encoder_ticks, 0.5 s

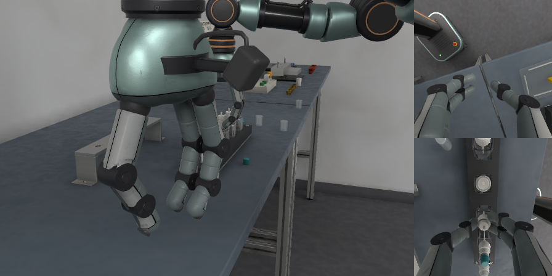R joints -5 11 102 11 -96 -164, 390 -293 930, 0 0 -100, -97 23 0, 15, tips 0 -16 146, 12 16 147, -12 15 147. L joints 2 22 107 23 -108 -120, 421 334 1013, 0 0 -100, 60 80 0, 26, tips 0 22 146, 12 -21 146, -12 -21 147. Torso joints 925. Base. Camera 374 656 1164, 5 -96 -28, -100 -5 0
1989,2173,3208,2170,952,178,15,0,-16,146,12,16,147,-12,15,147,2072,2296,3264,2310,824,678,26,0,22,146,12,-21,146,-12,-21,147,925,0,0,2048

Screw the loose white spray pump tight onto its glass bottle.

1985,2176,3211,2173,954,788,1,0,4,137,12,1,141,-12,0,141,2071,2297,3264,2311,824,678,26,0,22,145,12,-21,146,-12,-21,147,925,0,0,2048
